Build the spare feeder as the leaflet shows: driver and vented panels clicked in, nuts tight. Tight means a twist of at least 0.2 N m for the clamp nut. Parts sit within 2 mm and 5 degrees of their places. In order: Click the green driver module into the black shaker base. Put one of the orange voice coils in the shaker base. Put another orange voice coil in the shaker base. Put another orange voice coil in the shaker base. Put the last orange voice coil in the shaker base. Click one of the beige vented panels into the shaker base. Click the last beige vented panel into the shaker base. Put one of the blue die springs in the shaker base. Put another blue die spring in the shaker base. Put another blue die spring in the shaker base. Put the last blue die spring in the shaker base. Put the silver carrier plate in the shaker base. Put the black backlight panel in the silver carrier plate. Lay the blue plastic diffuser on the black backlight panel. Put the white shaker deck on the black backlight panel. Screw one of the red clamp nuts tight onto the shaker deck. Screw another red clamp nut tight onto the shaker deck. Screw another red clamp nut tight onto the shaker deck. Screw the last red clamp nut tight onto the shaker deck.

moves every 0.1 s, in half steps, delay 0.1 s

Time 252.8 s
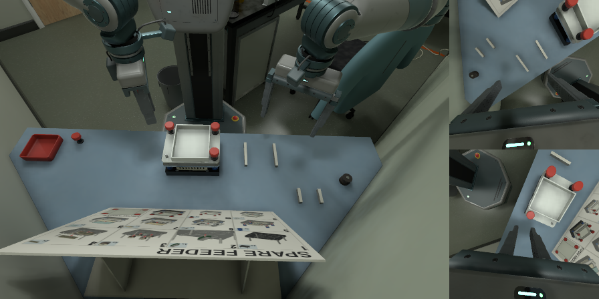C556 R451609351500600500534500406033e380503379 L544614350500600500412499548128e615554396

R375524511499372502500e378558532
R375526511499370502500e384560538
R375526511499370502500e386562544
R375528511499370502500
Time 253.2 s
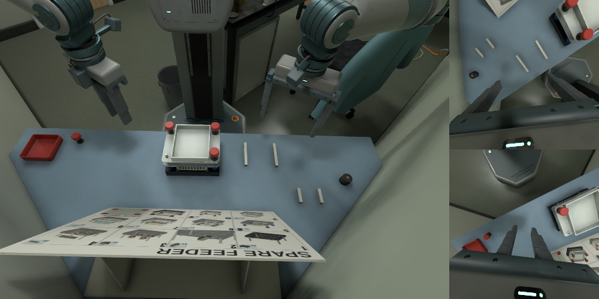C556 R431612352500600500587500450039e359512384 L544614350500600500412499548128e615553396

R375528511500370500500e381598555
R378532510500372500500e383614559
R378536510499376502500
R384542509499390502500
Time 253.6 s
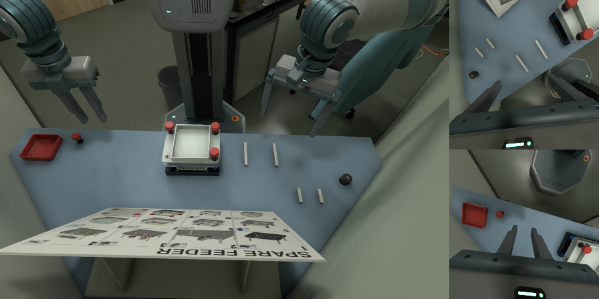C556 R411617353501600500598499521039e339526393 L544614350500600500412500548128e615554396

R397548511499412502500
R418552508501440503500
R446548505499464502500
R472538503
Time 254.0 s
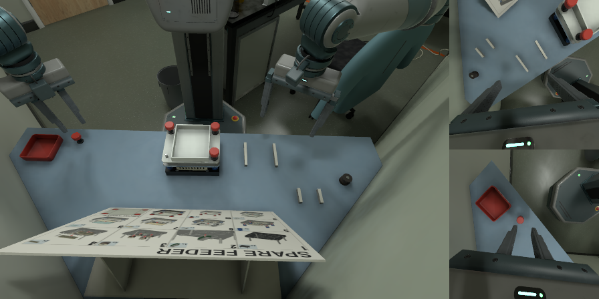C556 R394625354500600500574500568039e327537403 L544614350500600500412500548128e615554396

R489524502500494500500
R496512502
hold
hold
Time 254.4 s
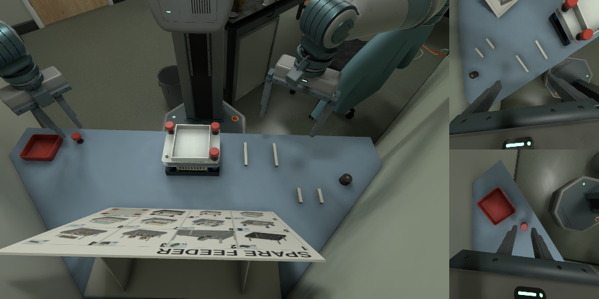C556 R390630354500600500568500573039e325541405 L544614350500600500412500548128e615554396

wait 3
R503498502
hold
R503498502
hold
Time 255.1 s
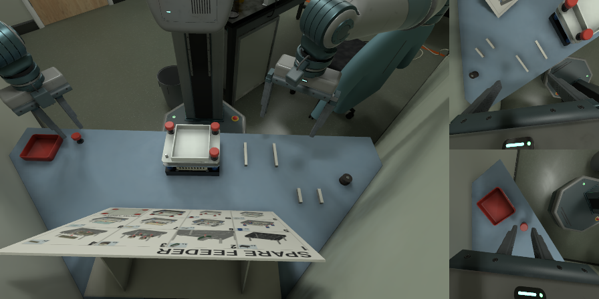C556 R390630354500600500568500573039e325541405 L544614350500600500412500548128e615554396

hold
R502506501
R502514501
R500524500
R499532502
R499532502e508510488
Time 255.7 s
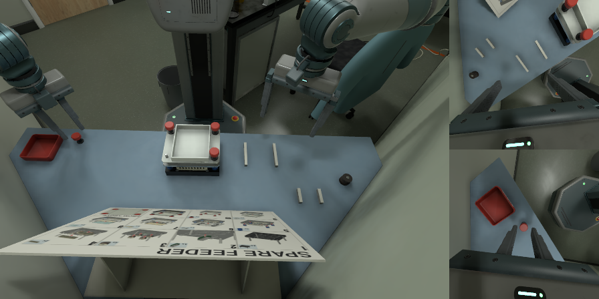C556 R390632354500600500568500573039e325542404 L544614350500600500412500548128e615554396

R501528503
R501518503
R501510503500500500461
hold
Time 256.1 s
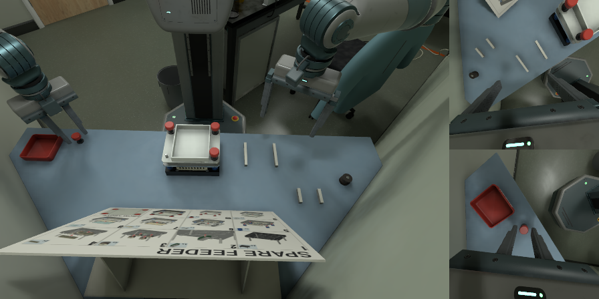C556 R390637354500600500568500573039e326543403 L544614350500600500412500548128e615554396

hold
hold
R499496502
R500484500
R506466499500496500500
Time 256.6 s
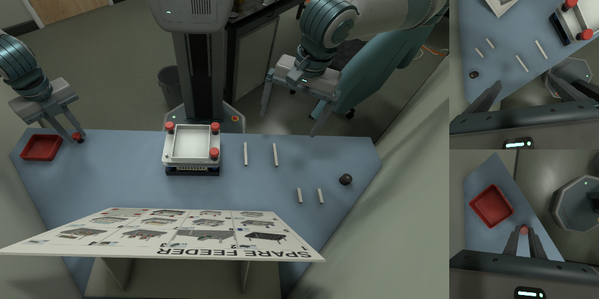C556 R390638354500600500568500573024e326543403 L544614350500600500412500548128e615554396

R523444494500484500500
R548428486500464500500
R576426476500430500500e549456448
R598430469500398500500e568456430
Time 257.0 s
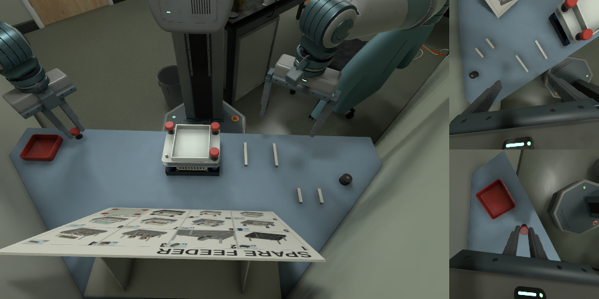C556 R395629353500600500559500581024e327540402 L544614350500600500412500548128e615554396

R610442465500376500500e578464422
R615452461500366500500e585476420
R616460462500362500500e589486420
R616462462498360499500e590488426
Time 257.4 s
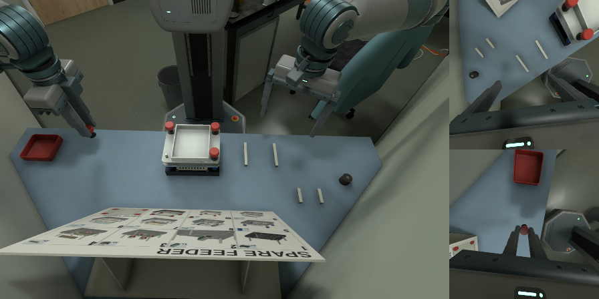C556 R412620346500600500495500600024e339534390 L544614350500600500412500548128e615554396

R616464462498360499500e595490429
R616464462499358497500e598496433
R619466462501358498500e601500435
R618466461500358500500e603504439
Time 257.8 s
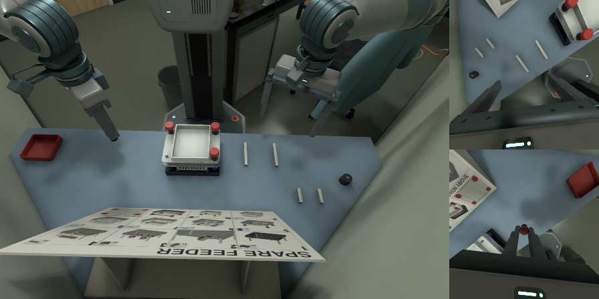C556 R431614340500600500426500567024e354532378 L544614350500600500412500548128e615554396

R619468462498360499500e609510441
R620472460498364499500e610512446
R619484462498386499500e613516450
R610498465498412499500e608520457
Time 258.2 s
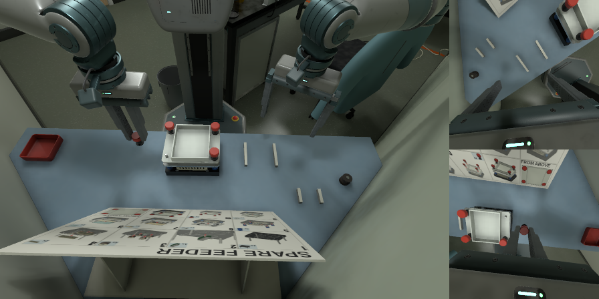C556 R451609333500600501400500495024e371532369 L544614350500600500412500548128e615554396

R582514475498444499500e580522470
R550526486498470499500
R522524493
R508516498
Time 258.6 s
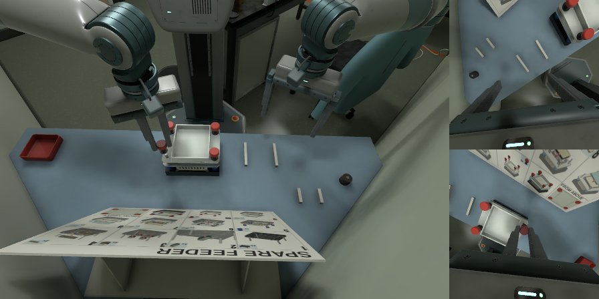C556 R464612329499600501407500464024e386535363 L544614350500600500412500548128e615554396

hold
hold
hold
hold
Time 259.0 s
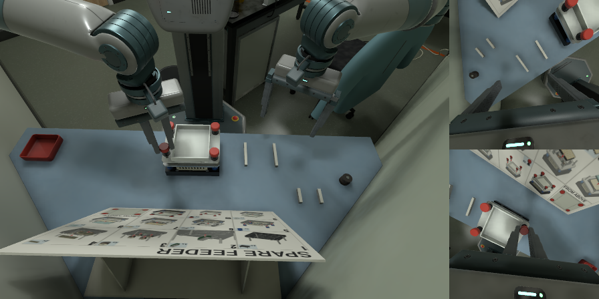C556 R465613329500600500407500464024e387536363 L544614350500600500412500548128e615554396

R496498502
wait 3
R496498502
R493498503
hold
R496498502
hold
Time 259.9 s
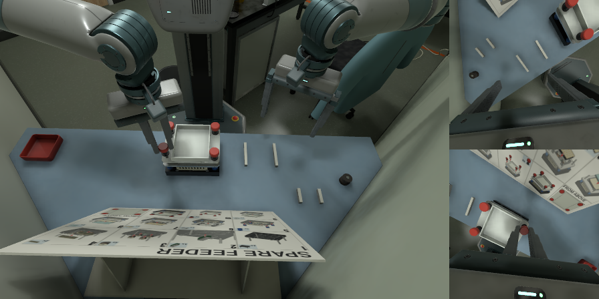C556 R464613329500600500407500464024e386537363 L544614350500600500412500548128e615554396

hold
R498502503
R497504505
R497510505
R498514503
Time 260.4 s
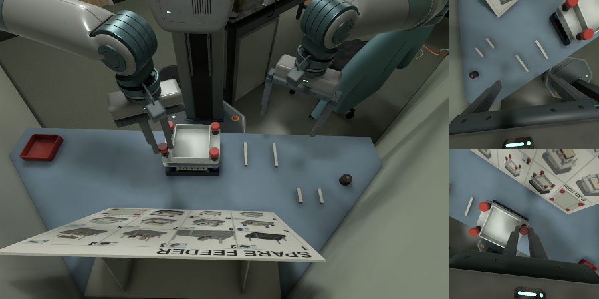C556 R464614329500600500407500464024e386537363 L544614350500600500412500548128e615554396

R498518503
R499518502
R499514502
hold
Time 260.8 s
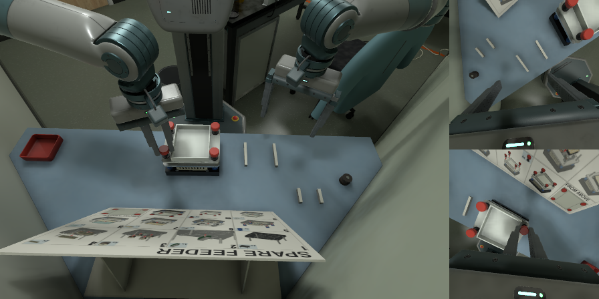C556 R464617329500600500407500464024e386538362 L544614350500600500412500548128e615554396

hold
R498502503500544500500
R499502502500588500500
R499502502500622500500e506484502
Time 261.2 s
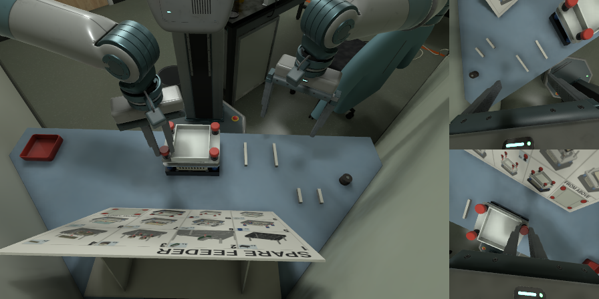C556 R464617329500600500403500474024e386539362 L544614350500600500412500548128e615554396

R499502502500636500500
R499502502500640500500
R499502502500642500500
R499502502500642500500e511480502
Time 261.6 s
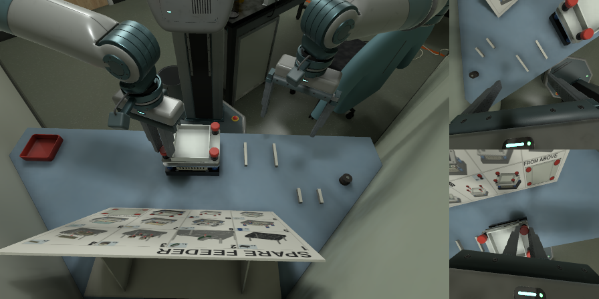C556 R464617329500600500411500546024e387536363 L544614350500600500412500548128e615553396

R499502502500642500500
R497502501500642500500
R497502501500642500500
R497502501500642500500e515476503
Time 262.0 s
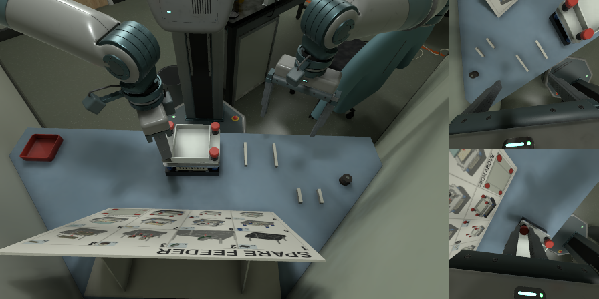C556 R465617329500600500471500596024e388532363 L544614350500600500412500548128e615554396

R497502501500644500500
R497502501500644500500
R497500501500642500500
R494500501500642500500e518472505
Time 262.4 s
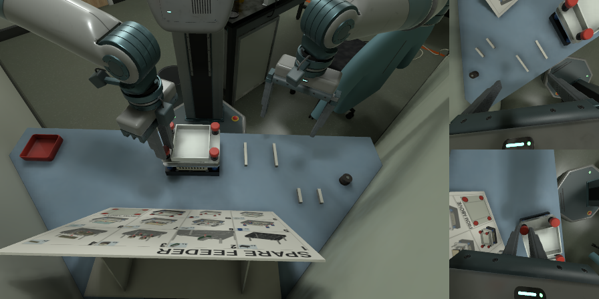C556 R465617328500600500548500588024e390528364 L544614350500600500412500548128e615553396

R494500501500642500500
R494500501500642500500
R496500502502642501500
R496500502502642501500e526468508
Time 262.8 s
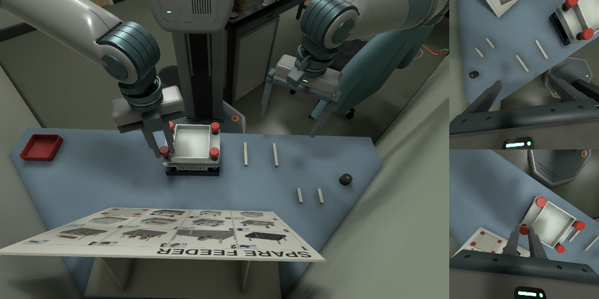C556 R464617328500600500596500527024e392522366 L544614350500600500412500548128e615554396

R495500504500642500500
R495500504500642500500
R495500504500642500500
R495500504500640500500
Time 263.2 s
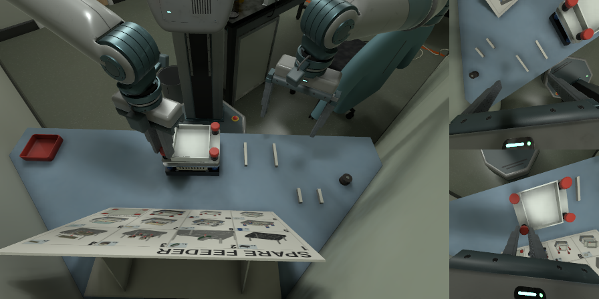C556 R464617328500600500586500449024e395516367 L544614350500600500412500548128e615554396

R497500505500640500500e537462513
R497500505502642501500
R497500505502634501500
R497500505502598501500
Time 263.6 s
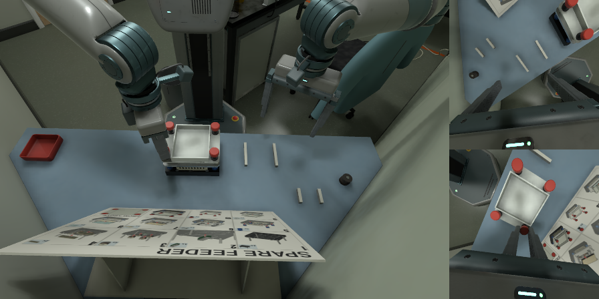C556 R464617329500600500524500403024e400510370 L544614350500600500412500548128e615554396

R498500503
R498500503500522500500
hold
hold
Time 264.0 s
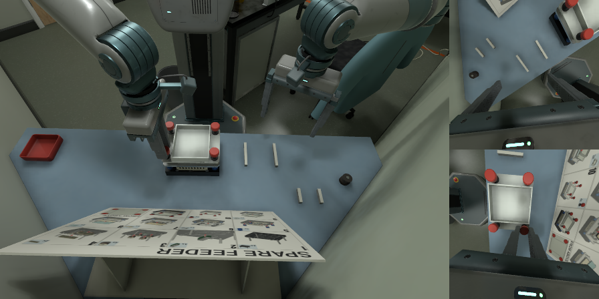C556 R464617329500600500492500400024e404506372 L544614350500600500412500548128e615554396

hold
hold
R498500503502492501510
R498500503502478501509
R499498502500440500500
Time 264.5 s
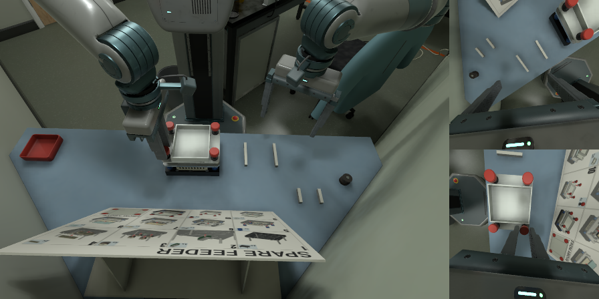C556 R464618329500600500492500400034e404506372 L544614350500600500412500548128e615554396

R499498502500402500500
R499498502498376499500
R497498501500364500500
R497498501498360499500
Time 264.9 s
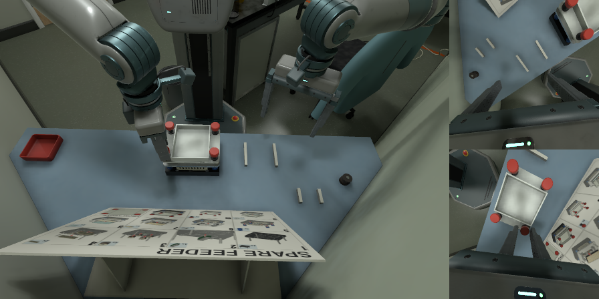C556 R464618329500600500536501407033e400510370 L544614350500600500412500548128e615554396

R497498501500358500500e475544483
R499498502498358499500
R499498502500358500500
R499500502500358500500
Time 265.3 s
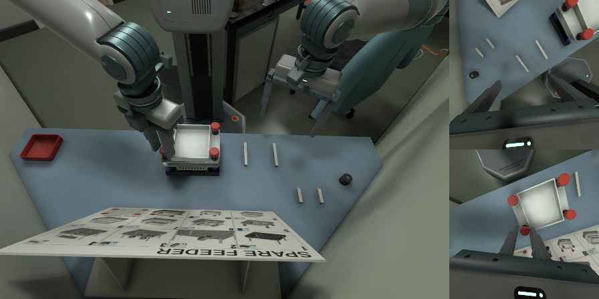C556 R464618329500600500592500460033e395517367 L544614350500600500412500548128e615553396

R499500502500358500500
R499500502501358498500e485538490
R499498502501358498500
R499498502500358500500
